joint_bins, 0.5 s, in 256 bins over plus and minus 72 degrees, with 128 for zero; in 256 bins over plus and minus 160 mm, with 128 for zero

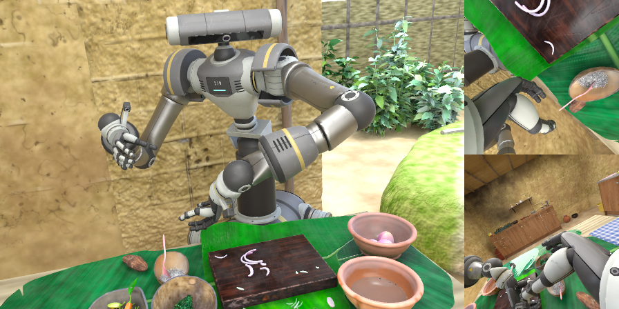R joints 45 23 -17 120 -112 60 -129, 585 -5 297, -17 92 -35, 98 20 6, 81, tips 13 -10 103, 18 89 104, 3 89 105, -11 90 102, -24 88 86. L joints 97 58 -101 105 -61 41 -12, 583 117 122, 48 -81 -32, 66 9 75, 44, tips 13 -11 104, 20 -67 105, 5 -68 105, -8 -34 56, -18 -33 50. Torso joints 180. Camera 1208 682 569, -79 -53 -31, -53 84 -8

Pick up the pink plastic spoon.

128 128 128 128 128 128 128 255 128 128 128 128 128 128 128 128 128 128 128 128 128 128 128 124 119 128 120 128 124 128 79 128 121 128 128 135 128 128 136 128 128 128 128 128 128 128 128
